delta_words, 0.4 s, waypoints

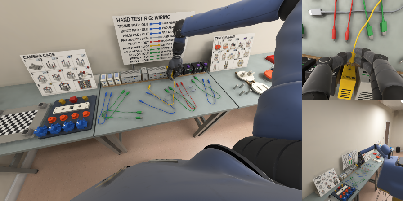R 186 564 690, 1 100 -4, -94 0 -34, 4, tips 0 -13 176, 15 13 178, -15 14 178. Base. Head -12 52. Camera 619, 0 79 61, 100 0 0

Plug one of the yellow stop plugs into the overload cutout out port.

R right 0 close 4t500515494i500488495m500487495 B500500500
